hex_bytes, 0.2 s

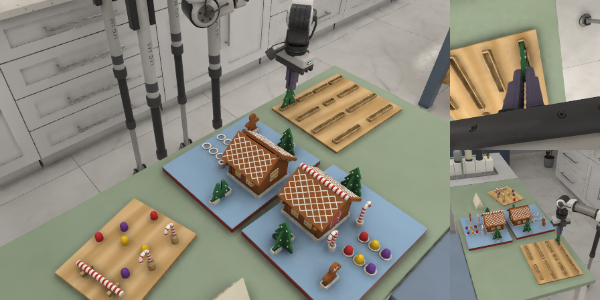R 205 689 1028, 0 100 0, -62 0 78, 5. Base. Camera 781, 0 68 73, 100 0 0

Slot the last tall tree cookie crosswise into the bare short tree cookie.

8927C267A7FF800873FFF800800800
